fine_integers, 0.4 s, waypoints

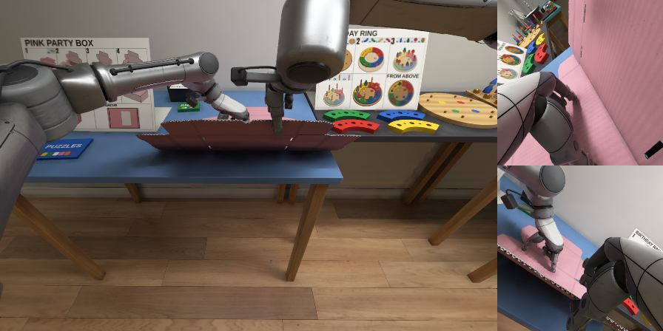R 560 -56 972, 19 0 -98, 98 1 19, 4, tips 15 21 123, 21 36 82, 7 47 81, -11 43 71. L 715 41 814, 0 1 -100, 0 100 1, 74, tips 9 9 132, 16 -114 134, 7 -47 81, -11 -43 72. Base. Head 0 41. Camera 137 0 1207, 75 0 -66, 0 -100 0
55958,-5608,97176,21072,21298,2026,406,1484,2126,12254,2056,3615,8214,662,4689,8069,-1117,4326,7142,71524,4132,81396,-75,31370,84,7390,890,944,13248,1623,-11397,13350,687,-4734,8058,-1098,-4299,7187,0,0,0,-12,7205

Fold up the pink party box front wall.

53225,-5370,94425,21122,21290,2014,288,1478,2176,12226,2053,3601,8239,662,4717,8023,-1120,4333,7143,71518,4207,80537,-38,31435,11,7069,873,566,13318,1681,-11646,13252,715,-4707,8134,-1097,-4309,7203,-11,1,-5,-7,7206
